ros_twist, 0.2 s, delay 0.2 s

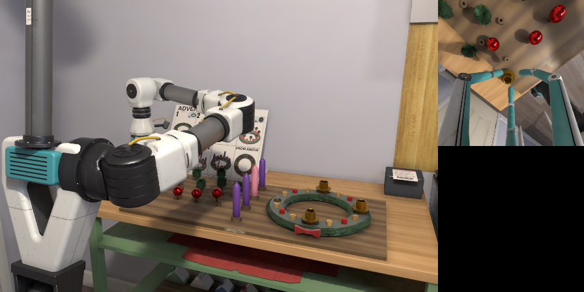R 496 58 942, 0 -1 -100, -95 -31 1, 43, tips 0 -28 200, 24 14 200, -24 14 199. Base. Camera -540 -656 1371, 89 38 -25, 39 -92 -1

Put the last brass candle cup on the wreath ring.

twist: {linear: {x: 0.001, y: 0.007, z: -0.016}, angular: {x: -0.02, y: 0.02, z: 0.13}}
gripper: {position: 0.043}
thumb: {thumb_x: 0.000, thumb_y: 0.000, thumb_z: 0.000}
index: {index_x: 0.000, index_y: 0.000, index_z: 0.000}
middle: {middle_x: 0.000, middle_y: 0.000, middle_z: 0.000}
cmd_vel: {linear: {x: 0.000, y: 0.000}, angular: {z: 0.00}}
